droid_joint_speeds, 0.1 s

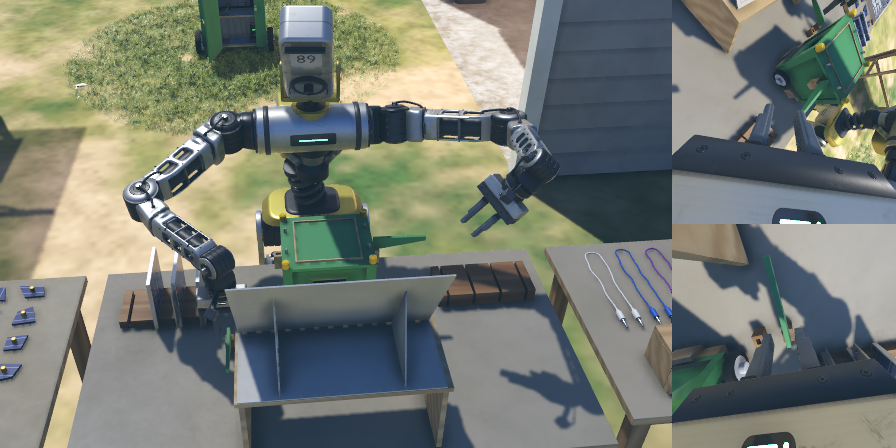R joints 76 45 -83 88 82 -87 -137, 487 -239 107, -3 1 -100, -1 -100 -1, 30. L joints 110 69 -97 77 -45 98 -34, 439 339 332, -5 -64 -77, -75 -48 45, 30. Torso joints 483. Base. Camera 1713 -99 1334, -79 8 -61, 10 100 0

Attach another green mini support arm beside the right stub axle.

[-0.17, -0.04, -0.05, -0.09, -0.11, 0.18, -0.04, 0.73, 0.00, -0.01, 0.00, -0.01, 0.00, 0.00, 0.00, 0.73, -0.001, 0.000, 0.000, 0.00]
